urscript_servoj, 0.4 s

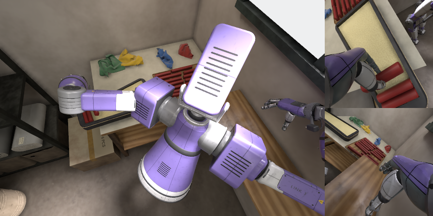R joints 69 93 -16 125 125 -79 -24, 330 -270 373, 0 0 -100, 47 88 0, 96, tips 15 -12 123, 21 106 124, 4 106 125, -13 107 122. L joints 90 143 -111 96 120 -53 -88, -60 603 122, -42 20 -88, -81 36 47, 11, tips 15 -29 125, 15 -64 126, 7 -45 63, -10 -43 55. Torso joints 455. Base. Camera -229 -63 1006, 41 30 -86, 60 -80 0
servoj([1.2015, 1.6315, -0.2820, 2.1737, 2.1871, -1.3747, -0.4161]) # right
rq_move(0) # right
set_thumb([0.015, -0.012, 0.123]) # right
set_index([0.021, 0.106, 0.124]) # right
set_middle([0.004, 0.106, 0.125]) # right
set_ring([-0.013, 0.107, 0.122]) # right
servoj([1.5655, 2.5013, -1.9447, 1.6763, 2.0929, -0.9233, -1.5387]) # left
rq_move(227) # left
set_thumb([0.015, -0.029, 0.125]) # left
set_index([0.015, -0.064, 0.126]) # left
set_middle([0.007, -0.045, 0.063]) # left
set_ring([-0.010, -0.043, 0.055]) # left
set_torso([0.455])
set_base([0.000, 0.000, 0.0000])

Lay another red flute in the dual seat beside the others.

servoj([1.6170, 2.4756, -2.0129, 1.6247, 2.0744, -0.9048, -1.5788]) # left
rq_move(255) # left
set_thumb([0.017, -0.040, 0.122]) # left
set_index([0.017, -0.054, 0.123]) # left
